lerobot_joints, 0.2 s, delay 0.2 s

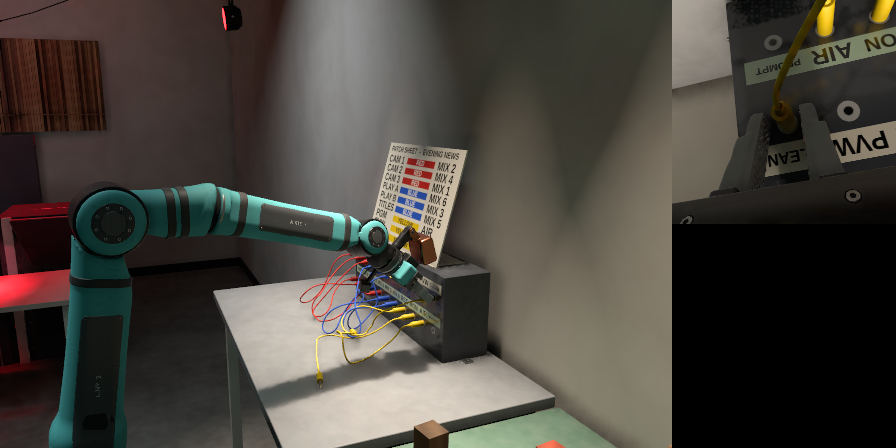R joints -21 3 102 -14 31 20, 793 257 165, 69 14 -71, -19 98 1, 26. Camera 386 -944 604, 15 97 -20, 99 -16 -1
{"j1.pos": -21.4, "j2.pos": 3.1, "j3.pos": 102.5, "j4.pos": -13.8, "j5.pos": 30.7, "j6.pos": 19.6, "grip.pos": 23}

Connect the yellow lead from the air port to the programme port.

{"j1.pos": -21.6, "j2.pos": 1.8, "j3.pos": 102.7, "j4.pos": -13.0, "j5.pos": 31.8, "j6.pos": 18.5, "grip.pos": 33}
